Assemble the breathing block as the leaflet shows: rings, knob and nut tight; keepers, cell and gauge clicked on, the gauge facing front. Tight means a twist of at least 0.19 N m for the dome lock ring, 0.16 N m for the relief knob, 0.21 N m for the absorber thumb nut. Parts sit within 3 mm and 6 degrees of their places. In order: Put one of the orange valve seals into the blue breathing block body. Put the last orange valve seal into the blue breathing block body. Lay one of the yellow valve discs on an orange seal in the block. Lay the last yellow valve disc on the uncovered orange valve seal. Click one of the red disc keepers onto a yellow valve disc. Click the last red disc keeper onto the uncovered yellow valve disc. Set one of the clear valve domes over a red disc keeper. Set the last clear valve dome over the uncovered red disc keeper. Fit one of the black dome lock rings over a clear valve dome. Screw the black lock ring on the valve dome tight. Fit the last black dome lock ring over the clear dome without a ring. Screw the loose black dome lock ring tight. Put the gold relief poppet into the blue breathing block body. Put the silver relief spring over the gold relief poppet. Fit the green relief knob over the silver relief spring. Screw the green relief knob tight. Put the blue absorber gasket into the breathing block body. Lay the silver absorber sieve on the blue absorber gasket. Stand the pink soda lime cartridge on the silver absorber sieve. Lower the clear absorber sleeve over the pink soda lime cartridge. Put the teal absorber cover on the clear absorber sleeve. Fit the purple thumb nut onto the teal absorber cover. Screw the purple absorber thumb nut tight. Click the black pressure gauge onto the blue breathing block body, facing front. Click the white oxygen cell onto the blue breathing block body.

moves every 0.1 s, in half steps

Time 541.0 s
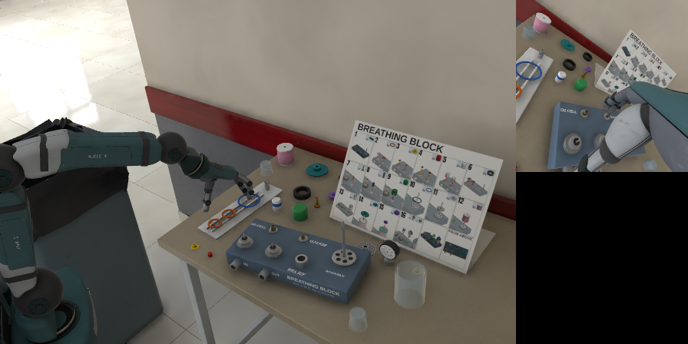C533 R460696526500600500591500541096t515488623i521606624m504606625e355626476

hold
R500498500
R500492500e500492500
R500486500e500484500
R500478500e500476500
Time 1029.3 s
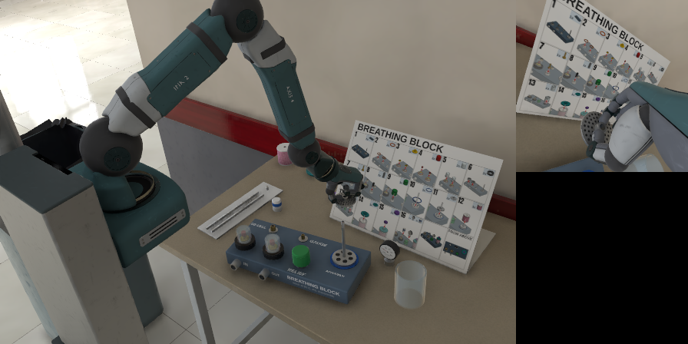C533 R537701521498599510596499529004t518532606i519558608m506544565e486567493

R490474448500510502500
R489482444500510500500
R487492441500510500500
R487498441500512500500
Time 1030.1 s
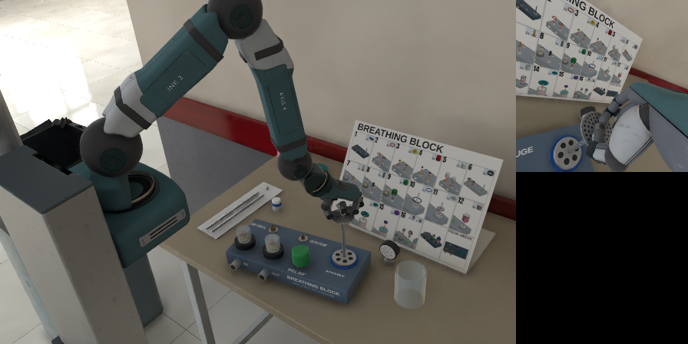C533 R532700502498599511599500515004t518532606i519558608m506544565e486562482

R499510494
hold
hold
hold
R502500500498498498500
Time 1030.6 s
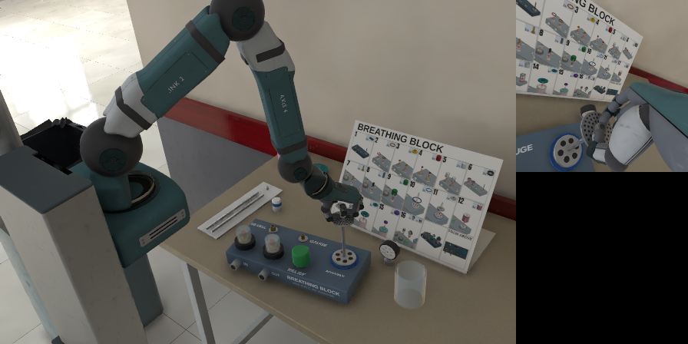C533 R532701501498599510599500515004t518532606i519558608m506544565e487563482

R502502500495492493500
R500504500495490491500
R500504500495492493500
R500504500
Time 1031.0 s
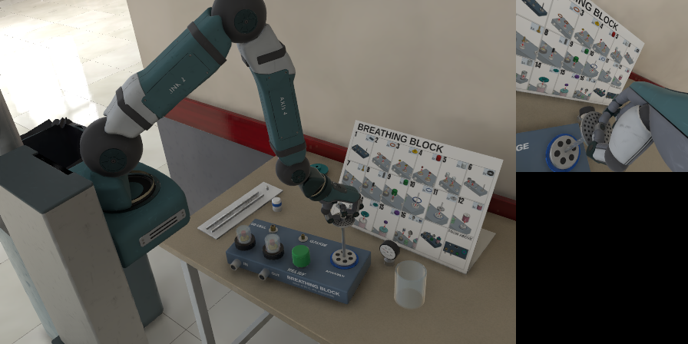C533 R533702501502600508598496520004t518532606i519558608m506544565e487564483

Ri501495497m500501500
R500502502500500498500
hold
R500500500500500500500
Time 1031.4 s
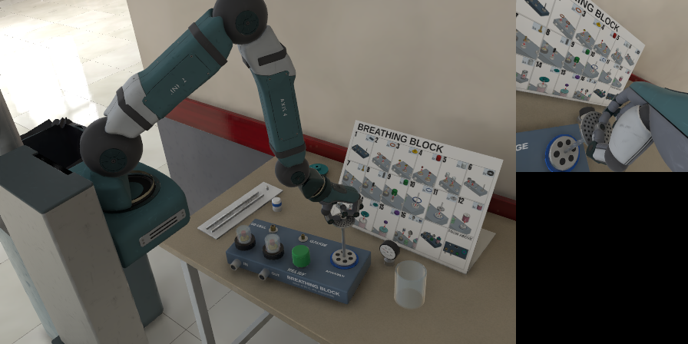C533 R533702501503600507598495522004t518532606i519558608m506544565e488565483

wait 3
R498502500
hold
R498504498
R500506498
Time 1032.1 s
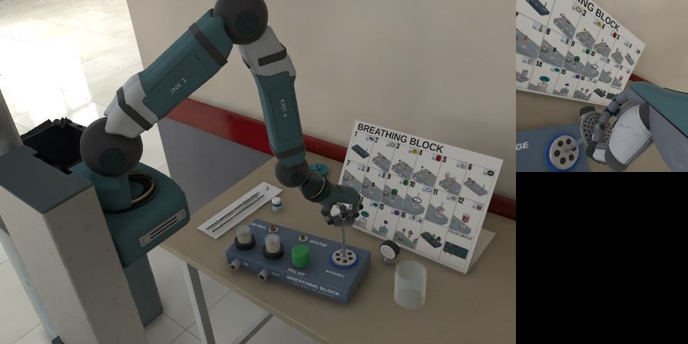C533 R533703501503600507598495522004t518532606i519558608m506544565e488565483

R502506500
R502508500
R500510500
R500510500
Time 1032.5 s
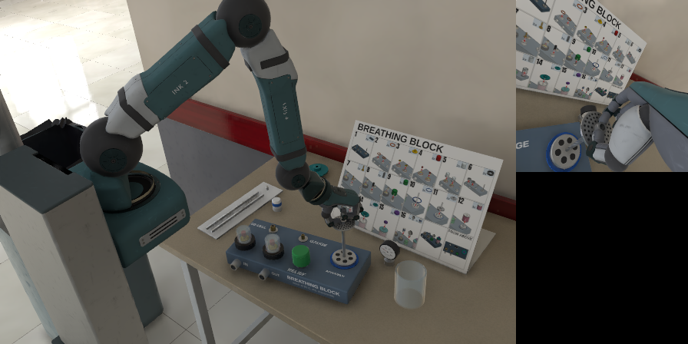C533 R533704501503600507598495522004t518532606i519558608m506544565e489567483

R500510500
R500512500t500500499i500496498
R500512500t500499500i500497498m500500501
R500510500m500500502
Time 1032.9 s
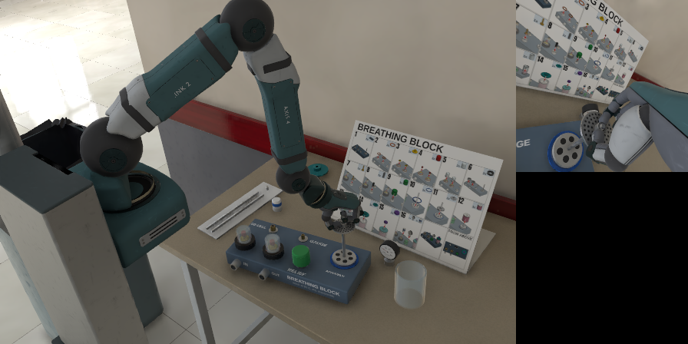C533 R533707501503600507598495522005t518531606i519558608m506544565e490569484

R500506500
Rm500500502
hold
hold
hold
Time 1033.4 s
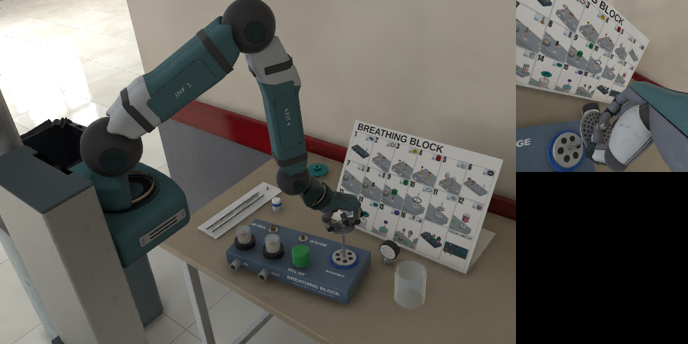C533 R533708501503600507598495522006t518530607i519558607m506544567e491570484

R498504498502502500500
R498510498504506501500
R498512498506508501500
R498512500506506501500
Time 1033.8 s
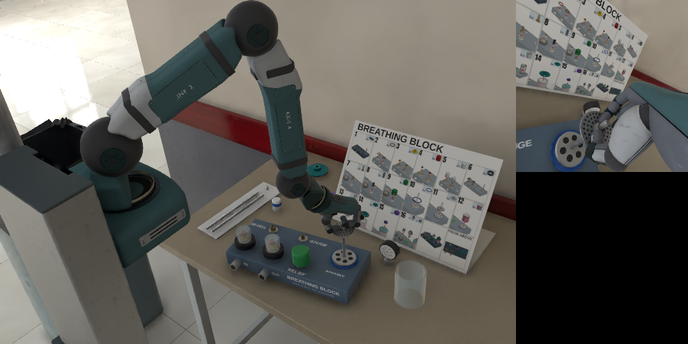C533 R533709501503600509598495518006t518530607i519558607m506544567e492571484

R498512500504506501500
R498512498504506501500
R498512498504506501500
R498510500504504501500t499502499
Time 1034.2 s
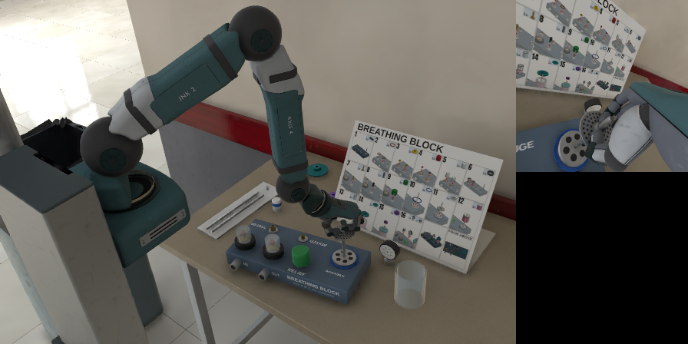C533 R533712501503599513599495513006t518530607i519558607m506544567e493574484

R498512500504504501500i500497498
R498512500504506501500i500496498m500500499
R498512500504506501500
R498512500506506499500i501496498
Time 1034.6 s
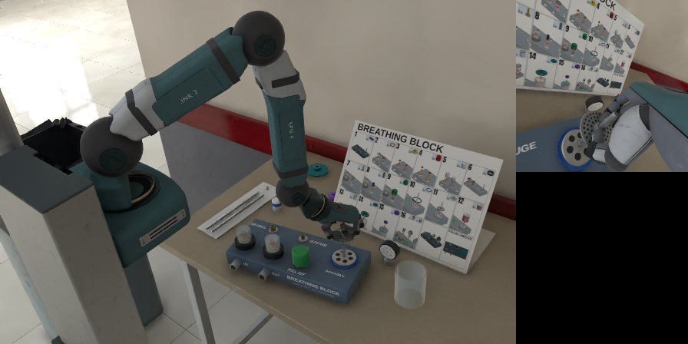C533 R533715501503599516599496509005t518531606i518558607m506544567e494576484

R500512500508510499500m500500499
R500512500510512500500m500500498
R498510500510512500500i501495498
R498512498512514500500i501497499m500500499
